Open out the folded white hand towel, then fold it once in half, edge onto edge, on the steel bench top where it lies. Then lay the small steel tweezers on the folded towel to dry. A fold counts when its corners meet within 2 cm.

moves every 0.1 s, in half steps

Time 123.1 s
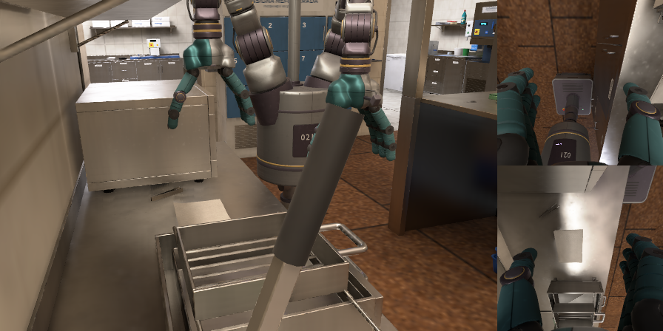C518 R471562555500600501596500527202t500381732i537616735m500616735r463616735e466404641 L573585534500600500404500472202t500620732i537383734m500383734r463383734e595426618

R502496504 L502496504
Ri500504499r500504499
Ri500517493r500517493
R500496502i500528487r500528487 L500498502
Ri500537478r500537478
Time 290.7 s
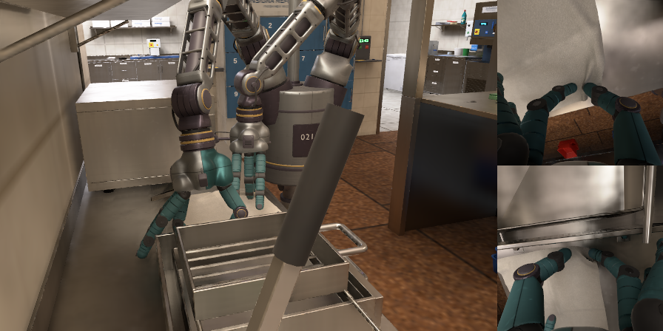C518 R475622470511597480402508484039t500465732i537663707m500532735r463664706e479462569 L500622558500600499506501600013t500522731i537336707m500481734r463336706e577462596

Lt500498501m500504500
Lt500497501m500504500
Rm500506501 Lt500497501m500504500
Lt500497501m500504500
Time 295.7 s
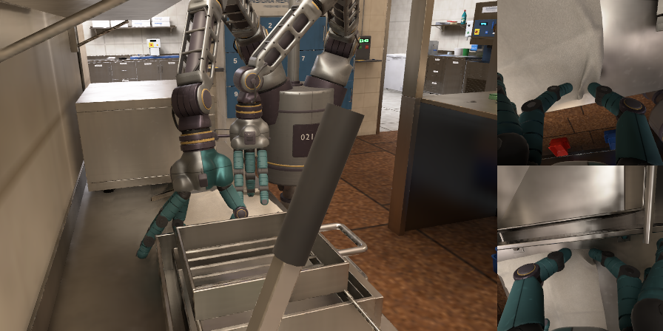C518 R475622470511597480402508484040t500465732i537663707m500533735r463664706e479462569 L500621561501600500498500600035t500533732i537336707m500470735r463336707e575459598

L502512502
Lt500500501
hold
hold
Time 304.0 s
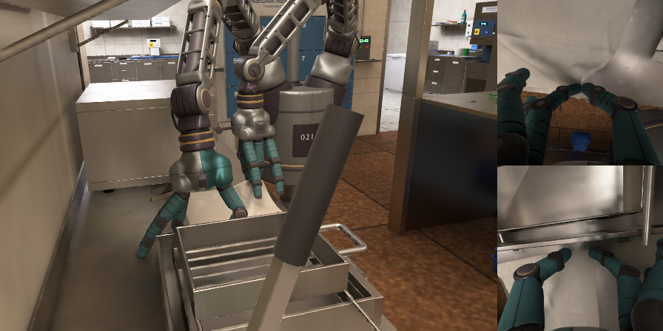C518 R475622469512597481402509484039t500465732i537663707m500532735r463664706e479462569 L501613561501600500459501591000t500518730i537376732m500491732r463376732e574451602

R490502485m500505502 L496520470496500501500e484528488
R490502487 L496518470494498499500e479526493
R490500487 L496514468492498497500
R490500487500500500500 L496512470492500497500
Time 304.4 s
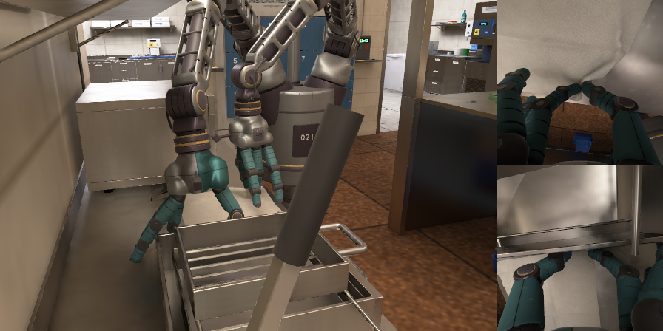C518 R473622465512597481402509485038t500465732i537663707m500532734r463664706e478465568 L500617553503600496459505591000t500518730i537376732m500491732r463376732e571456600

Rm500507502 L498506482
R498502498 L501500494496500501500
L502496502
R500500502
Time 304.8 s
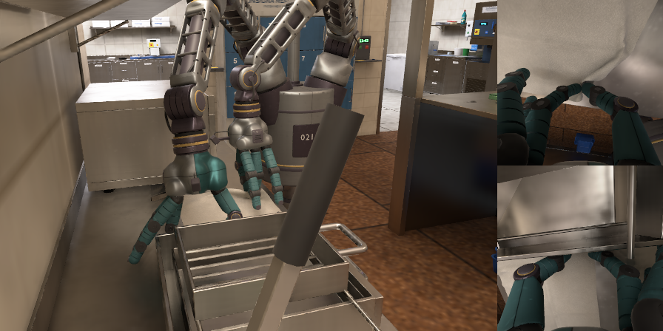C518 R472622465511598481402508485039t500465732i537663707m500532734r463664706e478467567 L500618552503600495459506591000t500518730i537376732m500491732r463376732e569457600

Rm500508502
L500496502498500500500
L500496502t500487495i500497499m500519492r500497499
Rm500508503 Lt500496498i500483491m500506497r500483491
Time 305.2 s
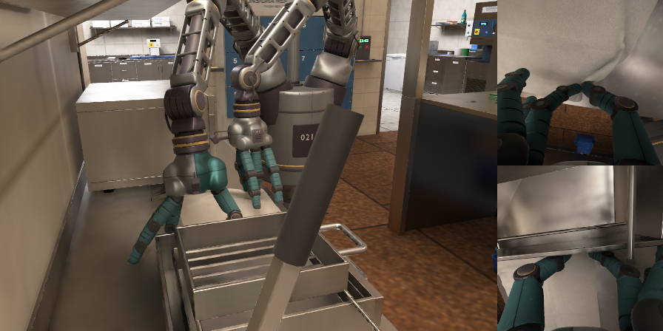C518 R472622464511598481402508485039t500465732i537663707m500532734r463664706e478466567 L500618552503600494459507591000t500518730i537374732m500491732r463374732e569457601

Lt500506500i500472483m500490501r500472484
L502496502t500510502i500471482m500483503r500477486
Lt500511502i500479485m500482503r500479485
Lt500507501i500486489m500490502r500484488
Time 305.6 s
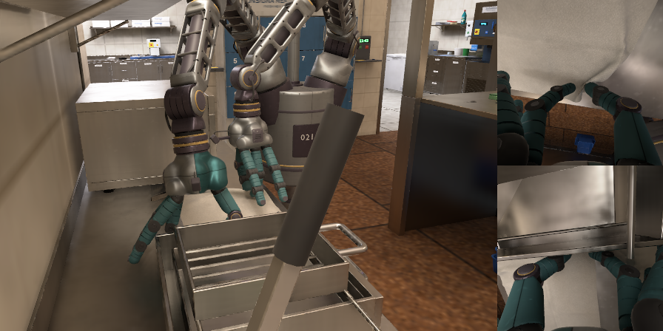C518 R472622464511598481402508485040t500465732i537663707m500533735r463664706e478466567 L500618552503600494459507591024t500527732i537342712m500475734r463345714e569456601

Li500492493
hold
hold
L500496500
hold
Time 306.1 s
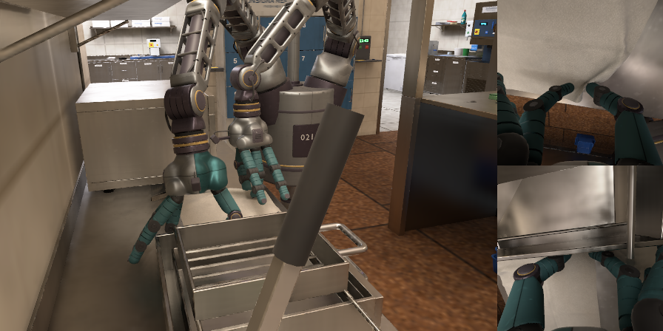C518 R472622464511598481402508485040t500465732i537663707m500533735r463664706e478466567 L500618551503600494459507591027t500529732i537336707m500474734r463336707e569457601

L502494500
L507494505498500500500
L518496512492500497500
L522500517489500495500
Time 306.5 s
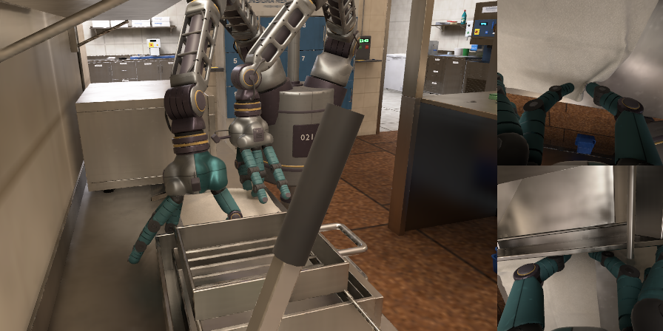C518 R472622464511598481402508485039t500465732i537663707m500533735r463664706e478466567 L501618552504600492459509591027t500529731i537336707m500474734r463336707e568454602

L520506518489500495500
Rm500508502 L516512512491500495500
L509518507
L502516504
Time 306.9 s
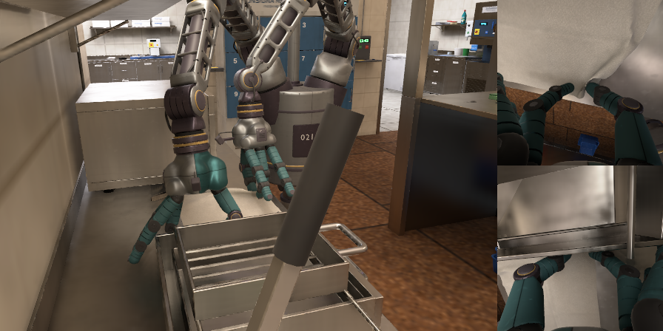C518 R472622464511597481402508485040t500465732i537663707m500533735r463664706e478466567 L504621554506599486459516590027t500529731i537336707m500474734r463336707e563452606

L502508502
L504504501500500500500t500501501
Lt500502502
Rm500507502
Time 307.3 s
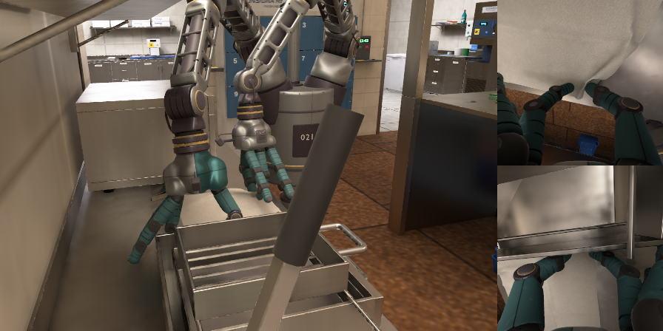C518 R472622464511597481402508485040t500465732i537663707m500533735r463664706e478466567 L504621554506599486459515590025t500527731i537336707m500474734r463336707e563452605

Lt500503502
L502504514
L500504532t500504502
L500504546
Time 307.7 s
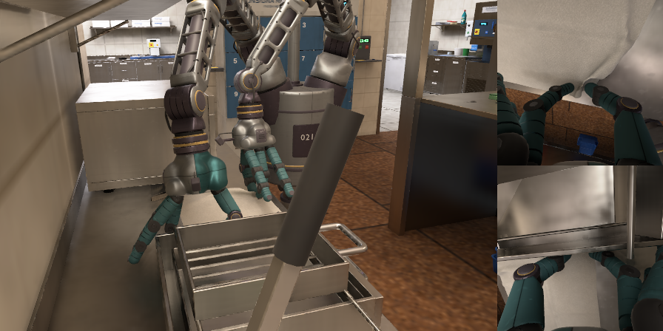C518 R472622464511598481402508485040t500465732i537663707m500533734r463664706e478466567 L504621558506599486459515590023t500525731i537336707m500474734r463336707e562451606

L500502548t500506503
L500504548t500507503e485494510
L500504548t500508503
L500504548
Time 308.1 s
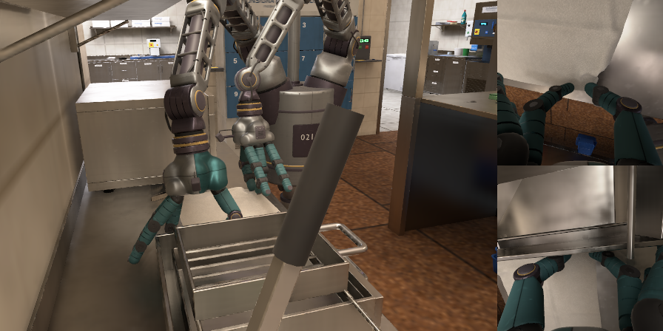C518 R472622464511598481402508485040t500465732i537663707m500533735r463664706e478467567 L504621567506599486459515590024t500526731i537336707m500474734r463336707e560447610

L500504548t500509503
L501504536
Rm500506502 Lt500509503
Lt500509502
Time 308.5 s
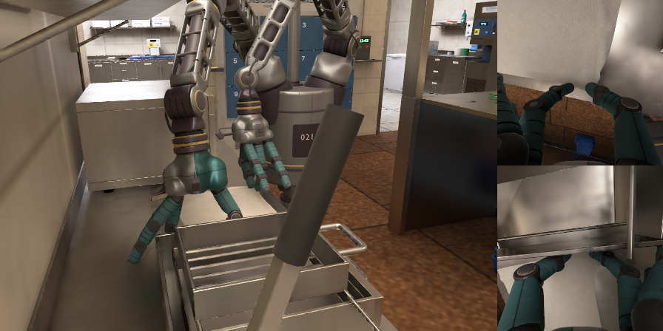C518 R472622464511597481402508485040t500465732i537663707m500533734r463664706e478467567 L503621572506599485459516590025t500527732i537336707m500474734r463336707e557444613

hold
Lt500510502
R499484508 L503490506t500511502m500498500
R498462516 L502468504m500499500
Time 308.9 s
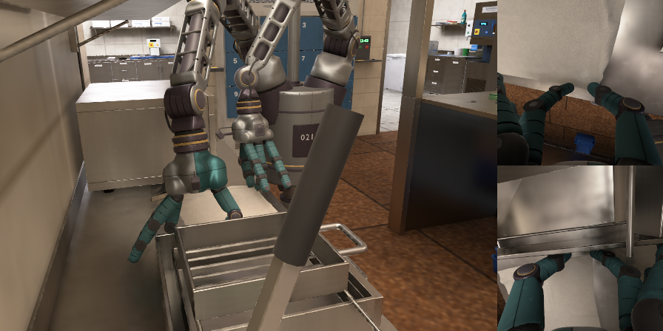C518 R472621465511598481402508485044t500465732i537663707m500537736r463664706e478466567 L503620572506599486459515590034t500535733i537336707m500473734r463336707e558444613

R495450525500496500500m500502500e484468518 L505458493t500513501m500494500
R492454535501488504500m500496499 L508458483500502502500t500502499
R491466537501478506500m500495498 L511472476501502504500t500497499
R492476535503470510500i500501500 L513480472503502506500t500494499m500498500
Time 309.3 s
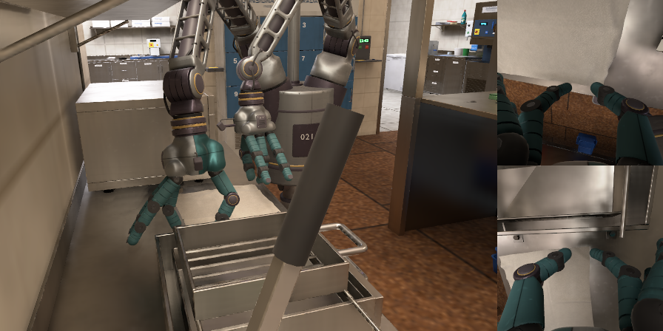C518 R470613472510598481404505473041t500465732i537664707m500535735r463664706e476456573 L505613568504599486460515591043t500539733i537336707m500468735r463336707e563440613

R489480538504466512500m500497499 L512484470503504506500t500496499
R487480542504464512500 L512482468501504508500
R486476546504464512500m500499500 L512480466501504508500
R486474548504464512500 L514480466501502508500e551516473
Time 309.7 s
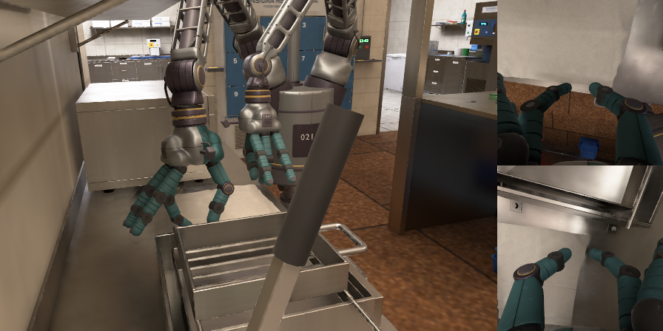C518 R467609480506599484414497449040t500465732i537664706m500533734r463664706e474449577 L507610560499599487463511592040t500536732i537336707m500468735r463336707e572440610

R486478546504466512500 L514482466501502506500
R488482546504466512500 L514484466501504508500
R487484544504466512500 L512484464501504508500
R487484544504466512500 L514488466501502508500
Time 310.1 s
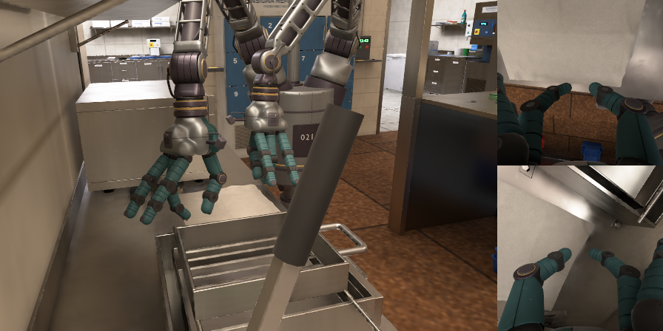C518 R464606489501599485431490428040t500465732i537664706m500533734r463664706e473442582 L509607553494599489464509593040t500536732i537336707m500468735r463336707e582442606

R487490542505466511500 L512492470501502506500
R488492536505466509500 L511494472501502506500
R490496532507464507500 L509496475501502504500
R490498532509464505500 L511500476501502504500
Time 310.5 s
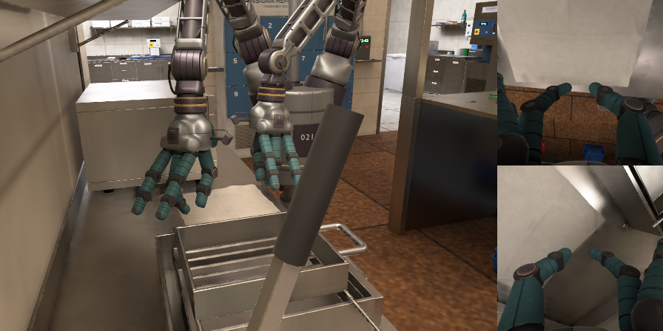C518 R461606497498599488454488412040t500465732i537664706m500533734r463664706e471439586 L511606546491599490466506594040t500536732i537336707m500468735r463336707e589446603

R492500529509464505500 L507500477501504504500
R492502531507466505500 L509500477501504504500
R494502529507466505500 L509502477501502504500
R492504529507466507500 L509504477502502504500
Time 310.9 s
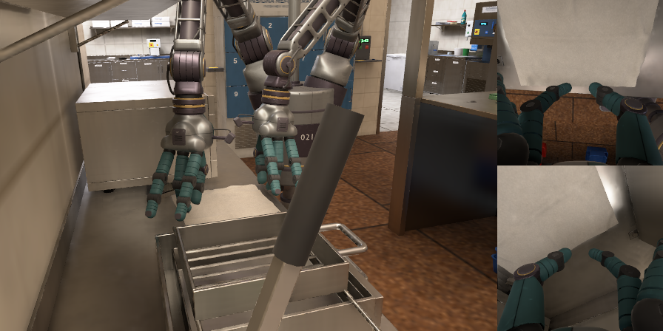C518 R459607503497600492480491402040t500465732i537664706m500533734r463664706e468439587 L513607541488599492468504595040t500536732i537336707m500468735r463336707e593450600

R492504529507466507500 L509504477502502504500
R494504529507464505500 L509502475501502504500e522532481
R492504531507464505500 L509502477501502504500e522532481
R492504531507466507500 L509502479501502504500e520532483
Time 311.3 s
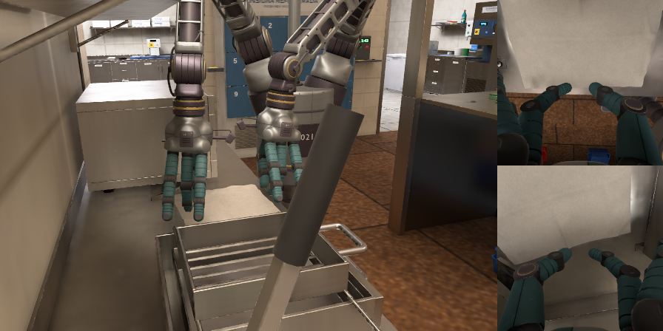C518 R457609509495600495508496400040t500465732i537664707m500533734r463664706e466438588 L514609536486599494470502595040t500536732i537336707m500468735r463336707e598455596

R492504531505466507500 L509502477501502504500
R494502529505466505500 L509504477501502504500
R495500523504476503500 L506500485
L501498496
